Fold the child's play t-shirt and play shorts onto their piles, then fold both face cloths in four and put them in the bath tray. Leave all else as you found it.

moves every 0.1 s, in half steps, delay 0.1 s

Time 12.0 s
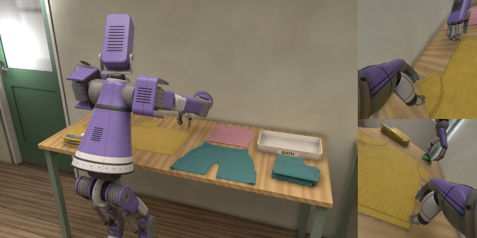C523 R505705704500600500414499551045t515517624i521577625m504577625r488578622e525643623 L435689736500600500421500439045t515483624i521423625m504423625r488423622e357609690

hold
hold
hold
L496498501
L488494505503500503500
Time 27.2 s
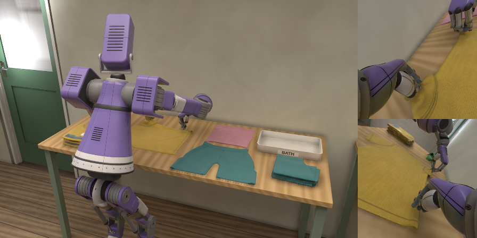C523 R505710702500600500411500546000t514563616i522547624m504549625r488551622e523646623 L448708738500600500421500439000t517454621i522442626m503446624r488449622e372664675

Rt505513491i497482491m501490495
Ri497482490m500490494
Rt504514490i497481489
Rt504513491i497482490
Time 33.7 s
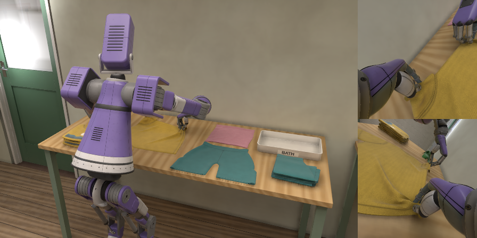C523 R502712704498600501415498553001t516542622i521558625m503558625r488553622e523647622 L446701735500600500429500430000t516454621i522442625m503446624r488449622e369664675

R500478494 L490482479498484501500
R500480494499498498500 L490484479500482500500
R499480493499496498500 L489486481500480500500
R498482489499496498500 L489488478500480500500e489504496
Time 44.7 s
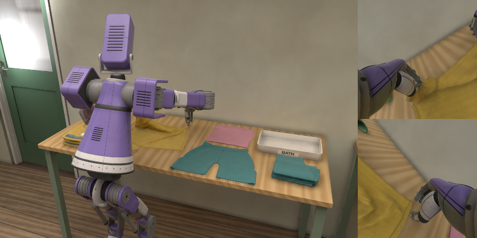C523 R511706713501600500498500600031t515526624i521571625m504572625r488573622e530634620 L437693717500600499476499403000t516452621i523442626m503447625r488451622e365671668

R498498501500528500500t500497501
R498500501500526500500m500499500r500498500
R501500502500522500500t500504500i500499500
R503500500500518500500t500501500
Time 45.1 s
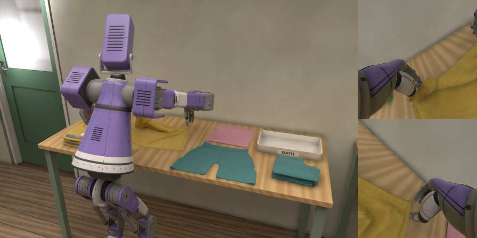C523 R511706714501600500519500598033t515523625i521571625m504571625r488571622e529636621 L437693717500600499476499403000t516452621i523442626m503447625r488451622e365671668

R503500500500510500500
R500500500
Rt500499500
hold
hold
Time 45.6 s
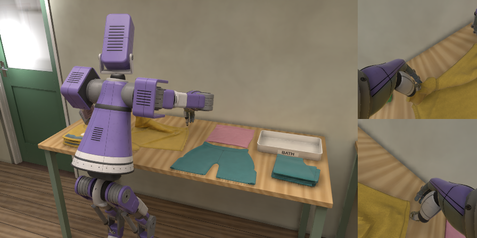C523 R512706714501600500525500597031t515524624i521570625m504571625r488571622e529636621 L437693717500600499476499403000t516452621i523442626m503447625r488451622e365671668

R494502502500496500500
R487502506500490500500t500501500
R482504510502488499500t500501500m500499500
R479506513503486500500m501500500r500499500
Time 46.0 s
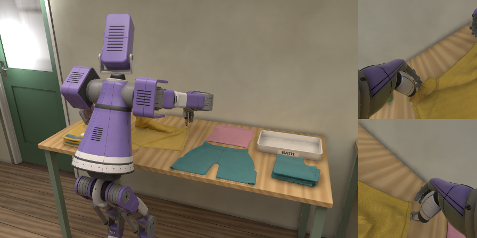C523 R510706715501600500520500598031t515524624i521570625m504571625r488571622e528636622 L437693717500600499476499403000t516452621i523442626m503447625r488451622e365671668

R479510510503484500500m500499500e494498511
R482510507503486500500
R484512509501488502500
R485518507500490500500
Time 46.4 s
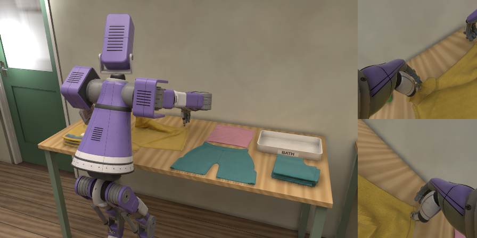C523 R505708717501600502509498600030t515524624i521570625m504570625r488570622e527636624 L437693717500600499476499403000t516452621i523442626m503447625r488451622e365671668

R490518506502492499500i500499500
R494518502
R496522501500498500500
R497522500
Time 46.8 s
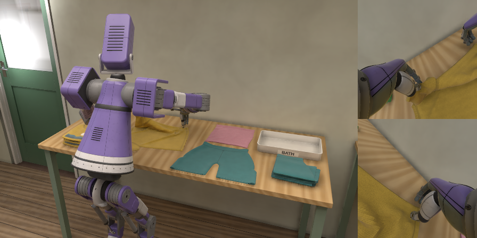C523 R503712718501600503505497600030t515524624i521569625m504570625r488570622e525639625 L437693717500600499476499403000t516452621i523442626m503447625r488451622e365671668

R500522500
R503520500
R500512500
hold
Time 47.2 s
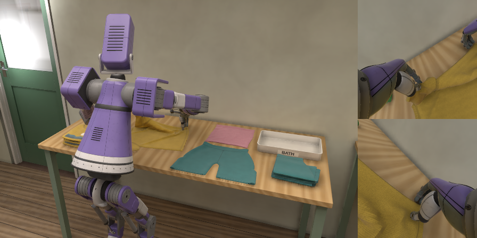C523 R503716718501600503504497600030t515524624i521569625m504570625r488570622e523641626 L437693717500600500476499403000t516452621i523442626m503447625r488451622e365671668

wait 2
R500506497t500501500r500496500
R500506494t500506499i500498500m500499500r500495500
R500506494t500502500i500499500m500498500r500498500
R500506494t500504500i500496500m500495500r500495500
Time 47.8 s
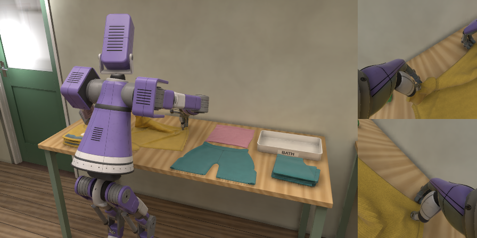C523 R503716718501600502504498600028t515526624i521569625m504569625r488567622e523641626 L437693717500600499476499403000t516452621i523442626m503447625r488451622e365671668

R502506496i500496500
R500506494t500503500i500496500m500495500r500495500
R502506493t500503500i500496500m500495500r500497500
Rt500503500i500496500m500495500r500495500
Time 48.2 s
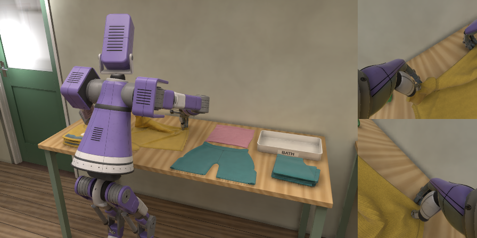C523 R503716717501600502504497600020t515529624i521564625m504564625r488562622e524641625 L437693717500600499476499403000t516452621i523442626m503447625r488451622e365671668

R502506496i500496500m500495500
R500506494t500503500i500495500m500495500r500495500
Ri500495500m500495500r500495500
Rt500503501i500495500m500495500r500495500
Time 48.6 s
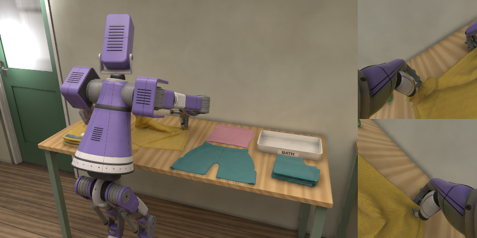C523 R503716716501600503504497600011t515533624i521560625m504558625r488557622e525641624 L437693717500600499476499403000t516452621i523442626m503447625r488451622e365671668

Ri500495500m500495500r500495500
Rt500504500i500495500m500495500r500495500
Rt500506500i500495500m500494500r500495500
Rt500507499i500494499m500494499
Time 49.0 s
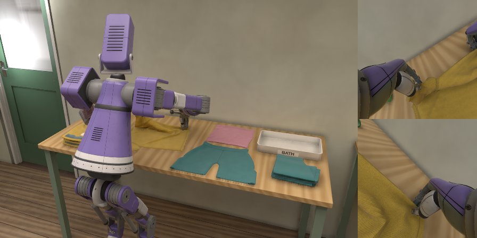C523 R503716716501600503504497600003t515535625i521554626m504553626r488551622e525641624 L437693717500600500476499403000t516452621i523442626m503447625r488451622e365671668

Rt500502499i500494498
Rt501510497i499494498m501496498
Rt501517494i499491496m501494497
Rt502523493i499489496m501493497
R502504499
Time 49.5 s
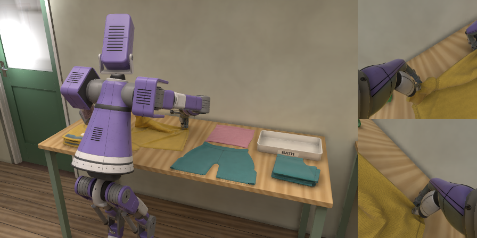C523 R503716716501600503504497600000t515535625i521550626m504549626r488547622e525641624 L437693717500600499476499403000t516452621i523442626m503447625r488451622e365671668

R502496496500502500500
R503488495501504502500i498488495 L501500502
R503482495503506500500t501522492i498487495m501492496 L503498503502498499500
R503476492503506500500 L504498502
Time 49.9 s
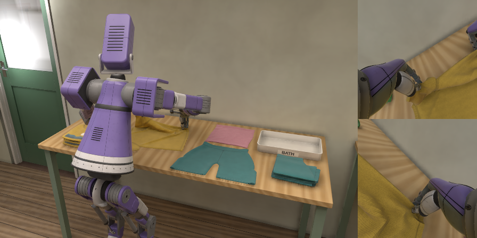C523 R503715715501600503506497600000t516537625i522551626m504549626r488547622e526641623 L437693718500600499476499403000t516452621i523442626m503447625r488451622e365671668

R505476490503506500500 L504498502500498500500
R506476489503506500500i496488495 L504498502500496500500
R505478488502508499500 L504498502
R507476483504508499500e515488484 L504498502500498500500
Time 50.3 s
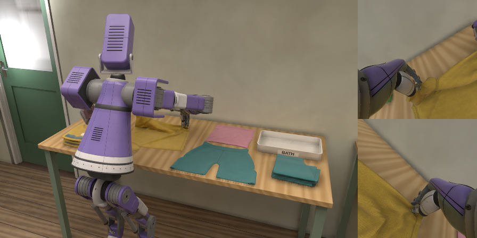C523 R504710713501600505510495599000t516537625i524550626m504548626r488547622e529639620 L438693718500600500478500402000t516452621i523442626m503447625r488451622e366671668

R506478482504508499500t502522492i497488495 L504498502500498500500
R507480478504508499500 L504498502500496500500
R506482479504508499500 L504498502
R507484478504506499500 L504498502498498501500
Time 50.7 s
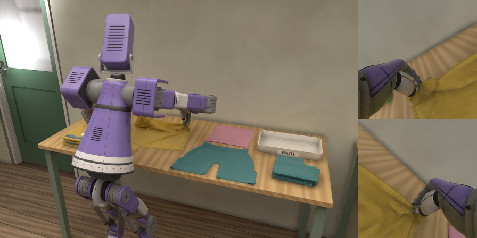C523 R506704709502600508516491598000t515537625i521550625m504547626r488547622e532638615 L439692719500600500480500402000t516452621i523442626m503447625r488451622e368671668

R509486479506506500500i499487495 L503498500500498500500
R509488479506506500500 L504498502500498500500
R506490482504504499500 L504500502500498500500
R505494488502504499500i496488495 L503500500
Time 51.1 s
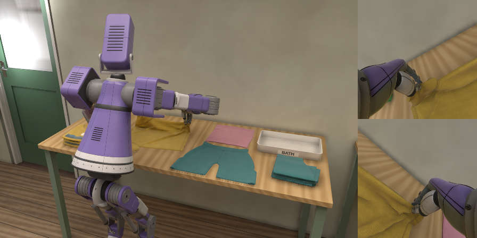C523 R508701705503599512521487597000t515537625i524550625m504547626r488547622e535637610 L439692719500600500482500402000t516452621i523442626m503447625r488451622e369671669

hold
R500500500500500500500
hold
hold
hold
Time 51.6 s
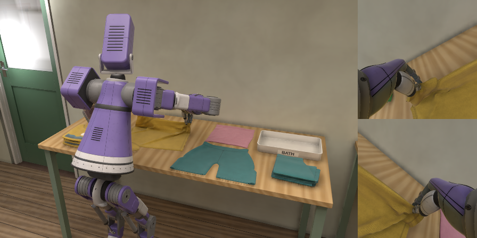C523 R508700703504599513523486596000t514537625i521550625m504547626r488547622e536637608 L440692719500600500482500402000t516452621i523442626m503447625r488451622e369671669

R498500494503500500500 L499500493503498500500
R497500487504500499500 L495500485507496499500
R498502483506500498500 L496502480507494499500
R498502483509502498500 L496506477507492499500
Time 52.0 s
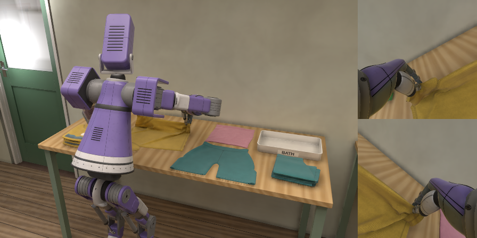C523 R508700702504599516523484596000t514537625i521550625m504547626r488547622e536638607 L439692717501600503484503401000t516452621i523442626m503447625r488451622e369672668

R497504481509502498500 L498508476510492499500
R496504480509500498500 L495510473510492499500
R493504480509500498500 L494510471510490499500
R495506478509502498500 L494516468511490498500
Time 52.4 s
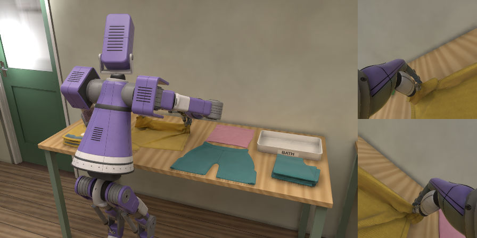C523 R507701698506597522523477595000t514537625i521550625m504547626r488547622e537640602 L438693712501599510491510401000t516452621i523442626m503447625r488451622e367675664

R497506479509502498500 L494516468511490498500
R495508478509500498500 L493518467511490501500
R496510480509500498500e503506482 L493520467511490501500e493512480
R496512480509500498500 L494522468511490501500
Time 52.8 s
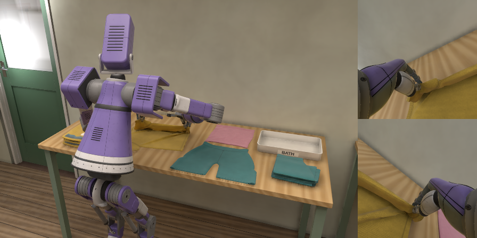C523 R506702693508595529523470593000t514537625i520550625m504547626r488547622e538643597 L437697705500598519498519402000t516452621i523442626m503447625r488451622e366678658

R494514481509500498500 L492524470510490499500
R494518481509500498500 L491530471510490499500
R496520483507500499500 L491530474510490502500
R495524485506500498500 L493530474507492502500
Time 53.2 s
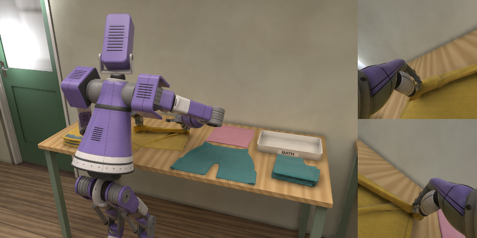C523 R505705689510593535523464590000t514537625i520550625m504547626r488547622e538645592 L435703698499596527506527404000t516452621i523442626m503447625r488451622e364682653

R497524487506500498500 L495530478507492502500
R495522488 L494530481507492502500
R498520491503500500500 L494526484506494500500
R499518493504500499500 L495522485504496499500
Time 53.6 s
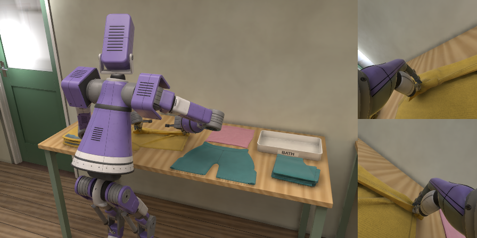C523 R504710687510592538523460589000t514537625i520550625m504547626r488547622e537648590 L433709694496595532511533406000t516452621i523442626m503447625r488451622e364684648

R499510496 L498512491
hold
R500500500
hold
R500500500497500500500
R503502503489500502500 L500504500492500499500e499498508
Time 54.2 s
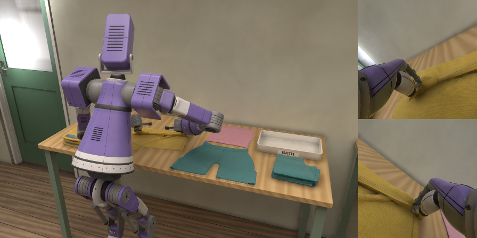C523 R504712686511591540523459588000t514537625i520550625m504547626r488547622e536650589 L433711692496594534512534407000t516452621i523442626m503447625r488451622e363685645

R502504506478500505500t503522492m501494497 L500508500482500497500
R501504504475500508500t503516494i500493497m501499498r500503500e508474528 L500508500476500497500t503478487i497521490m502507496r500497500
R500502500477500507500t502510497i500497499m500501499r500504500 L502504493477500498500t501496498i498510496m501501499r500494500
R499500496478500505500t501499499i500509501m500510500r500507499 L502502490480500499500t499515503i498497499m501491501r500490500
